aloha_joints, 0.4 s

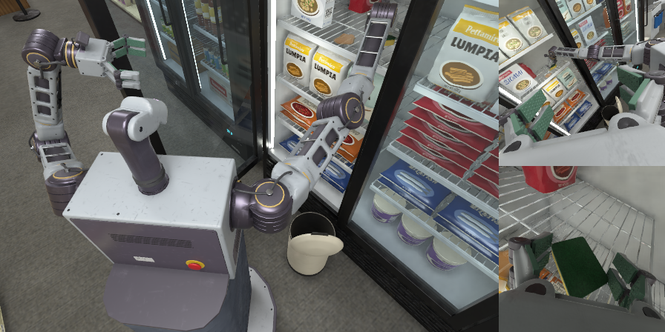R joints 94 34 -42 24 -141 56 6, 873 -655 1240, 75 -32 -57, -40 -92 -1, 99. L joints 63 46 -3 134 -66 75 1, 325 94 1409, 21 -94 -26, -97 -17 -17, 112. Torso joints 332. Camera -332 -285 1805, 63 12 -76, 12 -99 -5
[1.098, 0.804, -0.061, 2.338, -1.153, 1.307, 0.018, 1.00, 1.646, 0.601, -0.729, 0.412, -2.469, 0.984, 0.096, 0.89, 0.332]

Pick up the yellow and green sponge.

[1.099, 0.804, -0.062, 2.337, -1.154, 1.307, 0.017, 1.00, 1.651, 0.596, -0.729, 0.402, -2.468, 0.983, 0.091, 0.47, 0.332]
